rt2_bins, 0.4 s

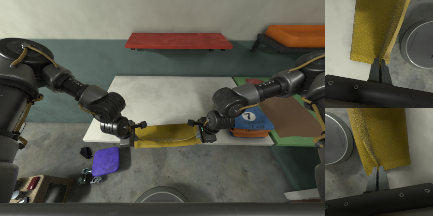R 421 -190 839, 21 11 -97, 98 5 21, 3. L 405 138 837, 22 -15 -96, -97 -6 -22, 3. Base. Head 0 49. Camera 129 0 1392, 66 0 -75, 0 -100 0

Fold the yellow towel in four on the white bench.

0 124 127 123 128 130 128 252 124 127 123 128 130 128 255 128 128 128 128 128
